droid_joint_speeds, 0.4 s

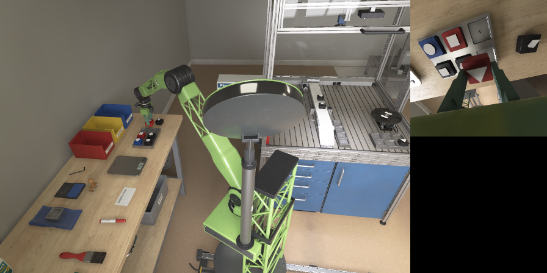R joints 9 36 88 0 56 -34, 898 -132 216, 0 0 -100, 42 -91 0, 49. Torso joints 558. Base. Camera -402 866 1296, 50 -61 -62, -81 -59 -6

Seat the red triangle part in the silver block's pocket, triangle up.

[-0.26, -0.02, 0.01, -0.02, 0.01, 0.79, 0.64, 0.000, 0.000, 0.000, 0.000]
